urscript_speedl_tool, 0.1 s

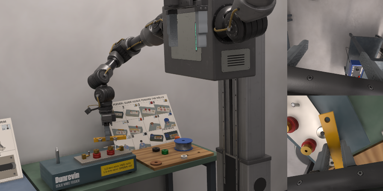R -199 498 1783, 0 100 0, -16 0 99, 23. L 93 31 859, 0 100 0, 41 0 -91, 110. Base. Camera 1417, -1 17 99, 100 5 0

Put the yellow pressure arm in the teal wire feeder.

speedl(in_tool([0.108, -0.083, 0.005, 0.00, 0.02, -0.82]), a=5) # right
rq_move(255) # right
speedl(in_tool([0.000, 0.000, 0.000, 0.00, 0.00, 0.00]), a=5) # left
rq_move(0) # left
set_base([0.000, 0.000, 0.00])
